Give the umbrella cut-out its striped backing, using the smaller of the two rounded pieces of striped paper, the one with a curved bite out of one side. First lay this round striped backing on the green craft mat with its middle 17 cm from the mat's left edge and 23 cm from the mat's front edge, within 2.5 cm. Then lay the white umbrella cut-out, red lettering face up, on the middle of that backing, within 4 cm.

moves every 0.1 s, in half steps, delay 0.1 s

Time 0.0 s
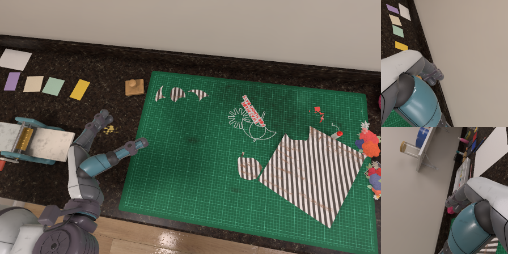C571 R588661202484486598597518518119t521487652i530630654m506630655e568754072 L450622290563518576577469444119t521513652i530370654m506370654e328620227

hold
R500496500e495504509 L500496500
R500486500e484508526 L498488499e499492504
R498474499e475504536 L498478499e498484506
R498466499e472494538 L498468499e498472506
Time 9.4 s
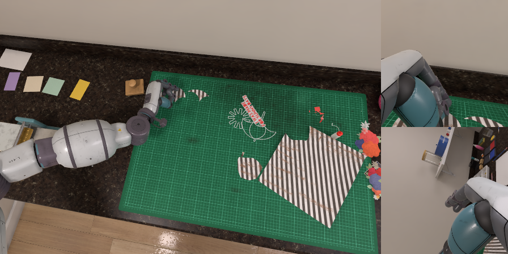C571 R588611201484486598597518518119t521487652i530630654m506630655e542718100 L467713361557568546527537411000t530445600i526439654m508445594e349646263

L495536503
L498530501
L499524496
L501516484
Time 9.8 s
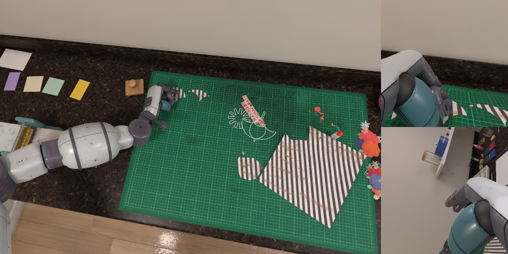C571 R588611201484486598597518518119t521487652i530630654m506630655e542718100 L466719362558567546527538412000t530445600i526439654m508445594e350649263

L500516471498502501500i500503499
L499514456498504501500
L500514444i500507498
L501514434497504503500i500508498
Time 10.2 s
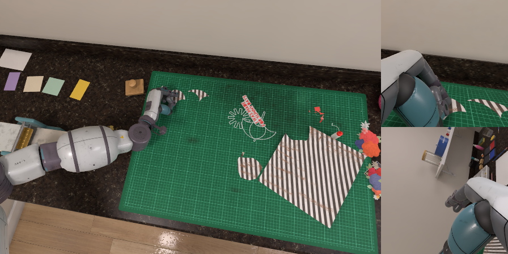C571 R588611201484486598597518518119t521487652i530630654m506630655e542718100 L465720355558567546526538411000t530445600i526434656m508445594e347646262

L501514427497506503500i500509497
L502514423497506503500
L501514419497506503500i501509497
L501514419495506503500i501510497
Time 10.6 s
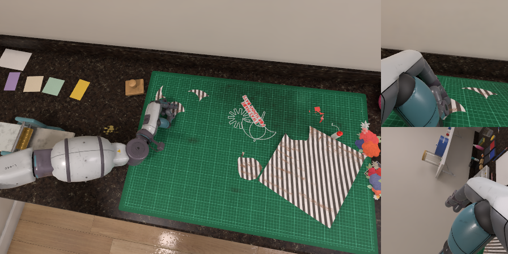C571 R588611201484485598597518519119t521487652i530630654m506630655e542718100 L465719340559567545523539411000t530445600i525433656m508445594e344640261

L501514419495508503500i501511497
L501514419i502512496
L501514419497506503500i502514495
L501514419497508503500i502514495
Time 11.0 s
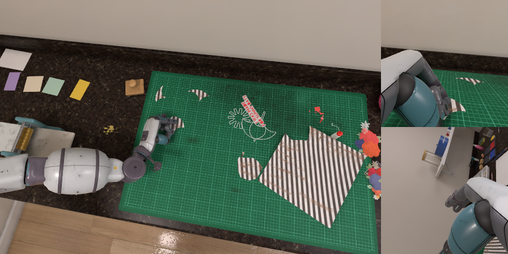C571 R588611201484485598597518519119t521487652i530630654m506630655e542718100 L465719323560568543519540410000t530445600i525435655m508445594e342635260

L501514419i502514495
L501514421495506503500i502515495
L501514427495506503500i502515495
L502514438495506503500i503515494
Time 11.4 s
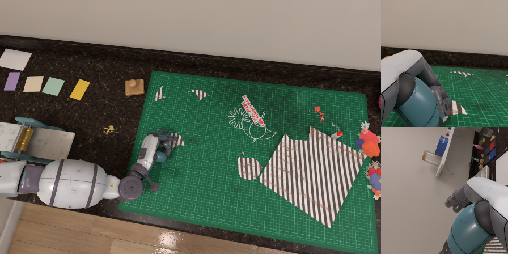C571 R588611201484485598597518519119t521487652i530630654m506630655e542718100 L465719306561568540515540410000t530445600i525438654m508445594e341633260

L503514447i503515494
L500514456497504503500i502512495
L500510465i501511495
L500500479
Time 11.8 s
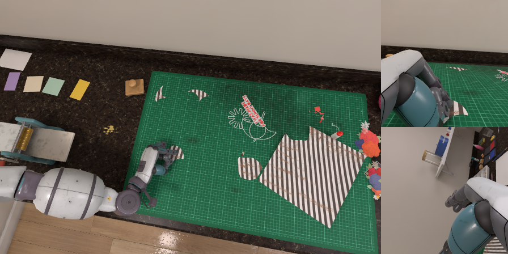C571 R588611201484486598597518518119t521487652i530630654m506630655e542718100 L465719296561569539513540409000t529447600i527442653m508445594e341633260

L501490490
L502474499i501507497
L502458501i499497502
L501456498i498492503
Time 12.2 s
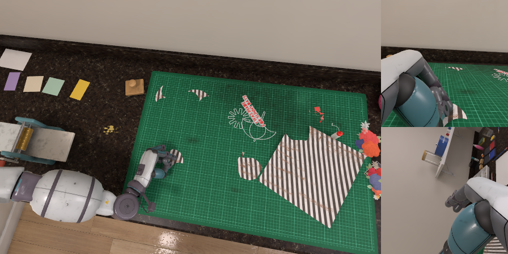C571 R588611202484486598597518518119t521487652i530630654m506630655e542718101 L466715294561570538512539409000t530446600i527449650m508445594e340628259

L501462498i499494503
L500476500i499496502
hold
hold
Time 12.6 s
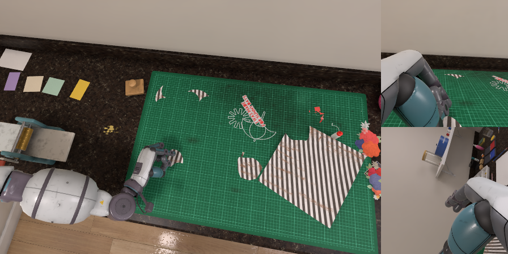C571 R588611201484486598597518518119t521487652i530630654m506630655e542718100 L465709294561570538512539409000t530445600i526441653m508445594e340623259

hold
Li500499500
L500500500t499500509i498489503
Lt497510536i496467506
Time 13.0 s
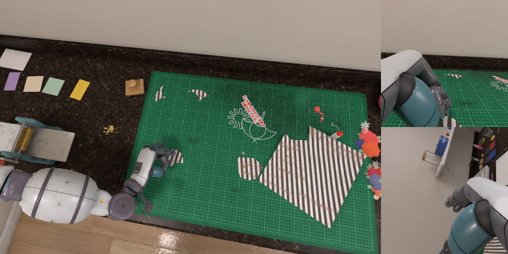C571 R588611201484486598597518518119t521487652i530630654m506630655e542718101 L465709294561570538512539409000t530445600i526440653m508445594e340623259

Lt494539552i496445502
Lt493562541i498447497
Lt495555519
Li500481496
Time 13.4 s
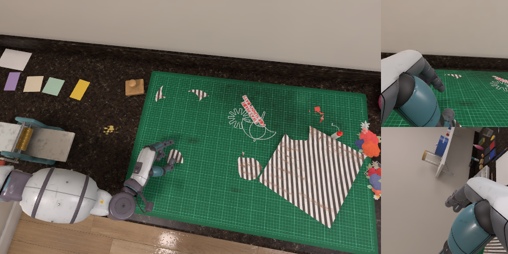C571 R588611202484486598597518518119t521487652i530630654m506630655e542718100 L465709294561570538512539409056t523491654i522383656m508445594e340623259

Lt500513498
Lt500506498
hold
L507500506499504502500t500496501i500509502
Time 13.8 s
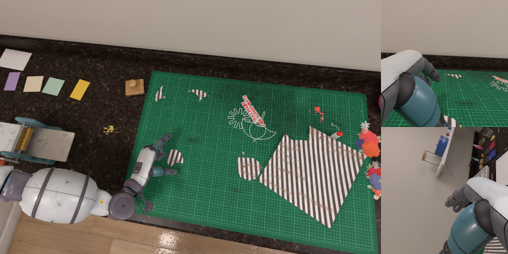C571 R588611202484486598597518518119t521487652i530630654m506630655e542718100 L465709294561570538512539409084t522513652i522371653m508445594e340623259

L529498523500512508500t500491501i500513502
L553496541500520515500t500489501i500514501
L566498551500524521500t500489500i500512500
L573498557501528523500t500489500i500510500
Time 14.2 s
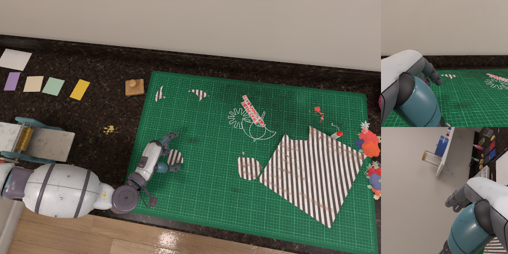C571 R588611201484486598597518518119t521487652i530630654m506630655e542718100 L473709300559575531499539408067t522503653i522385655m508445594e341628260

L574498560499530523500t500489500i500510498
L575498558499528523500t499490499i500511492
L575498558502528521500t500490494i501510486e541566516
L577500558502530521500t501489487i502509483e553564520
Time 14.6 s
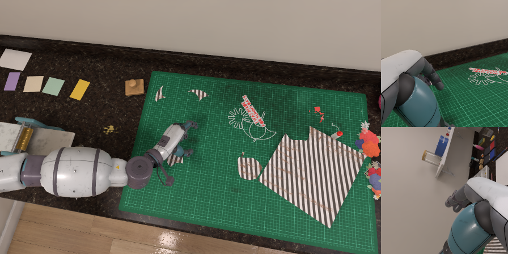C571 R588611201484486598597518518119t521487652i530630654m506630655e542718100 L489709312550585520473537411046t521490653i522401649m508445594e347641262

L580500561500530521500t503489483i502503492e566562524
L579506557499528523500t501495489i501503494e576556527
L579502557502528521500t501496492
L579504557502530521500t500498500i501503499m500500499
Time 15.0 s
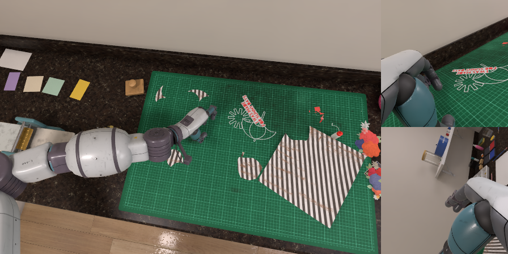C571 R588611202484486598597518518119t521487652i530630654m506630655e542718101 L505710324538592511449530420031t524478637i524407636m508445594e363653268

L579504557501528523500t500501501i500501500
L579506557501528523500t500499499
L579508557500528521500t500500498i500499500
L579510557500528521500t500498497
